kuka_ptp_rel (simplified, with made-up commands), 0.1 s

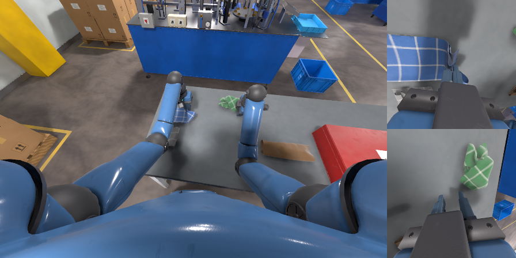R joints 6 23 110 0 -111 -89, 590 -272 893, 36 -4 -93, 92 -12 36, 35. L joints -13 40 75 15 -111 11, 631 33 864, 0 -24 -97, -14 -96 24, 6. Torso joints 570. Base. Head 0 58. Camera 99 0 1482, 53 0 -85, 0 -100 0

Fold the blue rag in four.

L: PTP_REL {A1 1.30, A2 -0.33, A3 0.66, A4 1.96, A5 -0.07, A6 -0.49}
L: GRIP(3.0)
